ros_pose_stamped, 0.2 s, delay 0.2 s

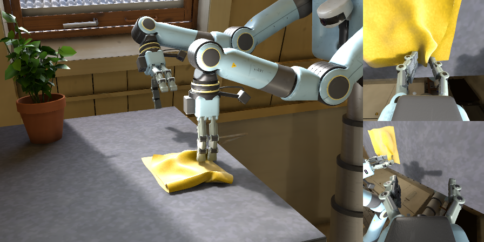R 630 -56 87, -6 57 -82, 8 -81 -58, 104. L 606 216 15, 4 0 -100, -9 -100 0, 29. Camera 909 1121 380, -26 -92 -28, -96 28 -5
right_pose: {position: {x: 0.6304, y: -0.0563, z: 0.0866}, orientation: {x: -0.952, y: -0.048, z: 0.019, w: 0.302}}
right_gripper: {position: 0.1040}
left_pose: {position: {x: 0.6059, y: 0.2164, z: 0.0152}, orientation: {x: 0.999, y: -0.044, z: 0.022, w: 0.001}}
left_gripper: {position: 0.0286}

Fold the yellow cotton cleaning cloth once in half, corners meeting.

right_pose: {position: {x: 0.6305, y: -0.0563, z: 0.0866}, orientation: {x: -0.952, y: -0.048, z: 0.019, w: 0.301}}
left_pose: {position: {x: 0.6063, y: 0.2164, z: 0.0148}, orientation: {x: 0.999, y: -0.044, z: 0.023, w: 0.001}}
left_gripper: {position: 0.0003}
